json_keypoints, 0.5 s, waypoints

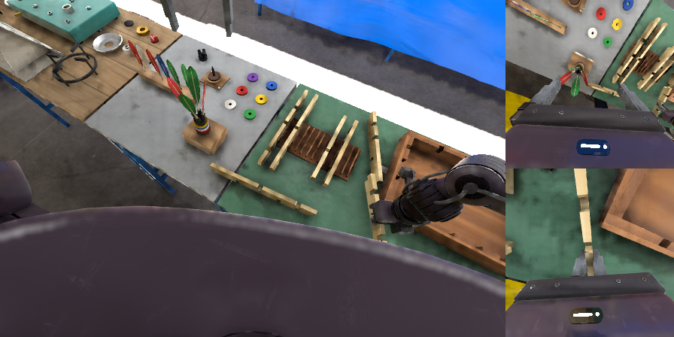R 293 -314 46, 0 0 -100, 9 -100 0, 12. L 564 195 364, 0 0 -100, 0 -100 0, 110. Base. Camera 116 8 654, 42 7 -91, 17 -99 0
{"right": {"points": [292.7, -313.7, 166.0, 291.3, -298.1, 46.0, 294.1, -329.5, 46.0]}, "left": {"points": [564.4, 195.3, 484.5, 564.1, 130.5, 364.4, 564.2, 260.5, 364.6]}, "base": [0.0, 0.0, 0.000]}

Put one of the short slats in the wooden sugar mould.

{"right": {"points": [302.8, -346.8, 232.0, 302.7, -336.7, 112.0, 303.5, -357.1, 112.0]}, "left": {"points": [564.1, 196.2, 484.5, 563.8, 131.3, 364.5, 563.8, 261.3, 364.6]}, "base": [0.0, -0.2, 0.000]}
